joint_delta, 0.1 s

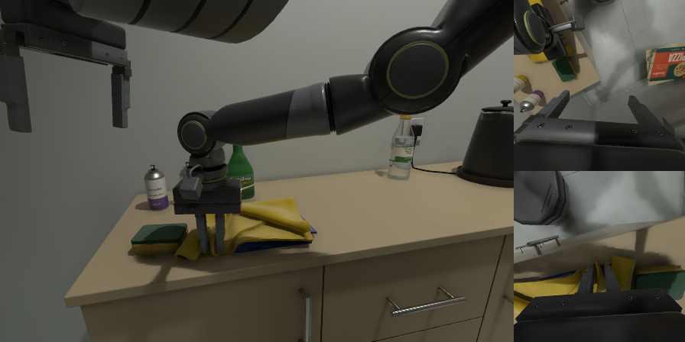R joints 45 -11 38 -4 -79 73, 605 -42 25, 2 2 -100, 82 58 3, 18. L joints 58 -5 62 -5 -113 26, 667 103 266, 10 11 -99, -21 97 9, 110. Torso joints 839. Camera 299 244 286, 55 -79 -29, -83 -56 -4

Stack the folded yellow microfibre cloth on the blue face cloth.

R500500500500499500498
